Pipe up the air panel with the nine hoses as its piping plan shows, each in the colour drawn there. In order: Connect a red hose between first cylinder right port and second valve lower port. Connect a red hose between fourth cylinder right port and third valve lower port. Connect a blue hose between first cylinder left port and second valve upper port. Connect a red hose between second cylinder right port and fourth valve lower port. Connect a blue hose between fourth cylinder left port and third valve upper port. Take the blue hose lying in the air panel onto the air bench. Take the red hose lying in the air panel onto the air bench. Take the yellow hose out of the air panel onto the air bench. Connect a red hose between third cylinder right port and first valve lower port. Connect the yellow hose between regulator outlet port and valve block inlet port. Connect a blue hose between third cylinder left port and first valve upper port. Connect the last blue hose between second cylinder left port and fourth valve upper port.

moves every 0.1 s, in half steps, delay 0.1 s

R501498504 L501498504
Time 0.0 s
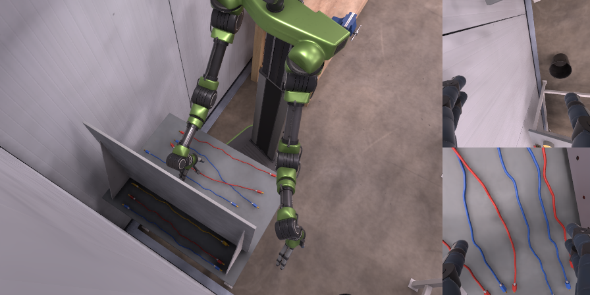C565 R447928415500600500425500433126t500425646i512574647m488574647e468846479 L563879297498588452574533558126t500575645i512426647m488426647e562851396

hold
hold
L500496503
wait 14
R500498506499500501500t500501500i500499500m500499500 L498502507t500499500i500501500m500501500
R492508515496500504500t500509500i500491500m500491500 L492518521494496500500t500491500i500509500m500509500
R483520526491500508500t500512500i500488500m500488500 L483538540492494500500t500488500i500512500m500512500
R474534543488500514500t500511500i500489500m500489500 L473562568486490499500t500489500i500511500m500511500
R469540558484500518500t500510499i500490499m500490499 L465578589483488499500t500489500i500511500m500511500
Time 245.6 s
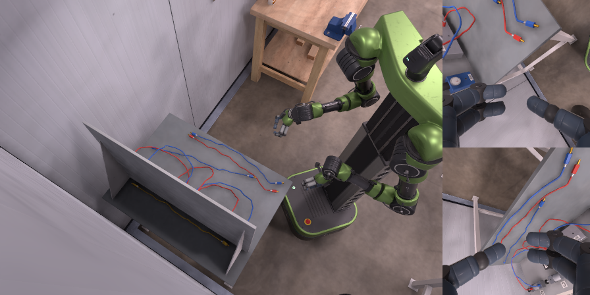C565 R560908460448581472512474404024t500479630i512520630m488520631e672864485 L596915381443580482579559516024t500521629i512480631m488480631e690870348

B514561458
B514560457
B514559458
B513556461
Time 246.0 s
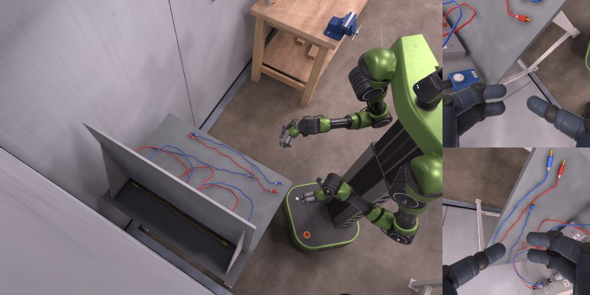C565 R566908446445581479499474403024t500479630i512520630m488520631e681864456 L592915363442580489580559506024t500521629i512480631m488480631e680870319

B511550465
B509543470
B507534476
B505524483
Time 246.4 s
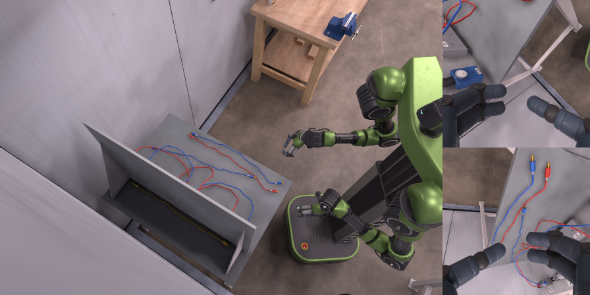C565 R570908433443581485489475404024t500479630i512520630m488520631e685864432 L587916348441581496581559497024t500521629i512480631m488480631e670870296

B502512491
B503506495
B507510489
B515521476
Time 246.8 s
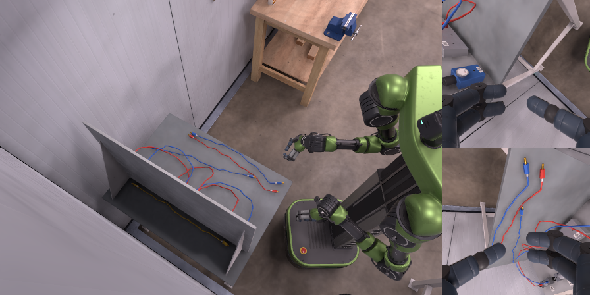C565 R571909429443581487486475404024t500479630i512520630m488520631e686864423 L585916344441581498581559494024t500521629i512480631m488480631e666870288

B523532464
B531541455
B535547448
B537550444
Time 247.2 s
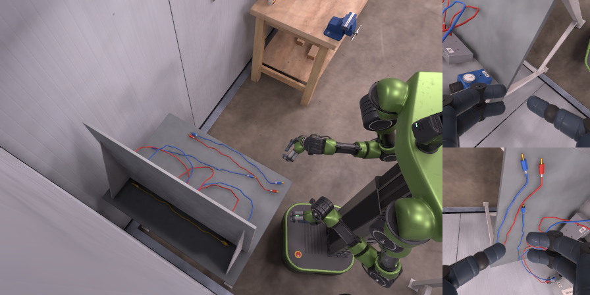C565 R569908427441581492477474406024t500479630i512520630m488520631e682864410 L575915340440580503579559486024t500521629i512480631m488480631e650870276

B537549444
B536546447
B531540453
B525532462
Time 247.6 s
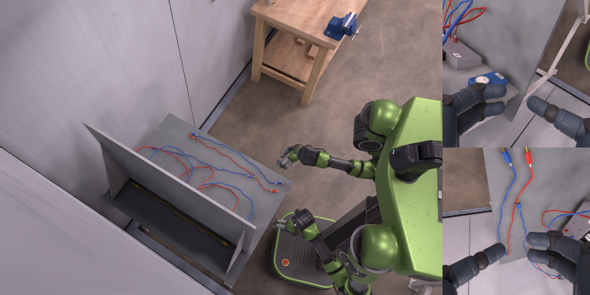C565 R562908419441581502461475411024t500479630i512520630m488520631e673864384 L554916333442581513576559474024t500521629i512480631m488480631e618870258

B517523473
B509513486
hold
hold
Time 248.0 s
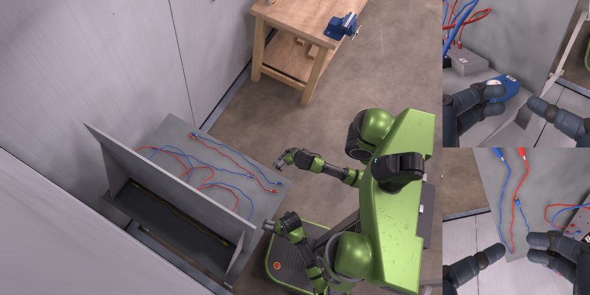C565 R559909417442581507454475415024t500479630i512520630m488520631e666864372 L543916332444581518574559467024t500521629i512480631m488480631e601870252

hold
hold
hold
hold
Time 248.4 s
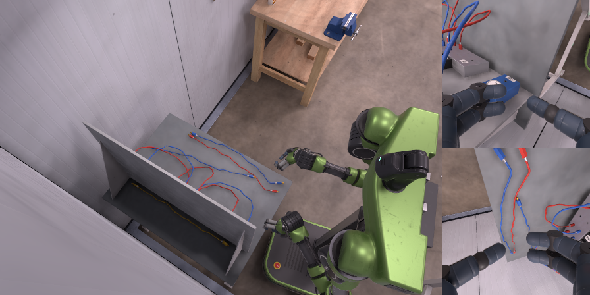C565 R561909418441581507454474415024t500479630i512520630m488520631e666864373 L545915333443580518574559467024t500521629i512480631m488480631e601870252

hold
hold
hold
L504500499t500501501i500499500m500499500
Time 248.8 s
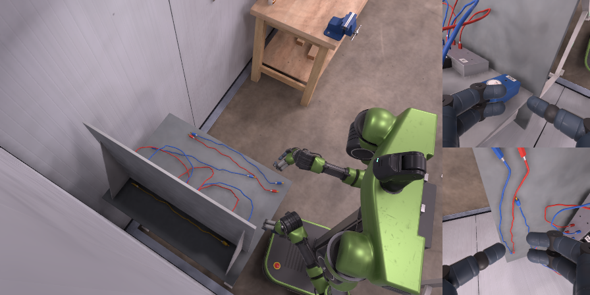C565 R559909417442581507454474415024t500479630i512520630m488520631e666864372 L544916332444581518574559467024t500521629i512480631m488480631e601870252

L503500487498498499500t500509501i500490500m500491500
L503502470497498497500t500518508i500482507m500482507
L506504449495494495500t500523516i500476516m500476516
L511506427494492493500t500524514i500473514m500473514
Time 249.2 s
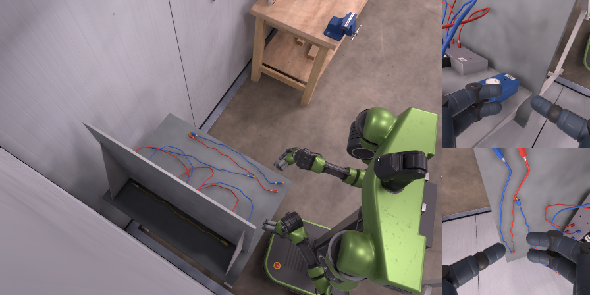C565 R560909417442581507454474415024t500479630i512520630m488520631e666864372 L544916330444581517574558467039t500529632i512472633m488473633e602869251

L518506401489486490500t500526508i500478508m500477508
L519506380487478491500t500527502i500476502m500476502
L513498372486468493500t500520501i500482501m500482501
L500490372485460499500t500514499i500485499m500485499
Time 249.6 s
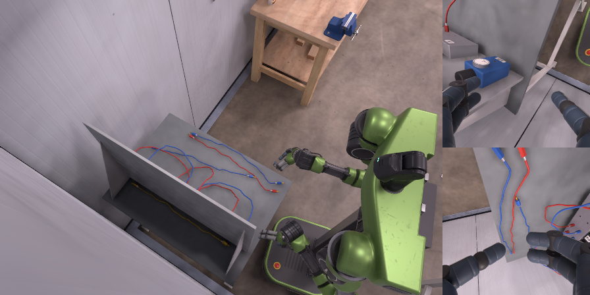C565 R560909417442581507454474415024t500479630i512520630m488520631e666864372 L547917314447585508580553471112t500566646i512437647m488437647e615864245

L482476391489454505500
L464466410493452512500t500503500
L449458424494452518500m500499500
L440454430494452520500
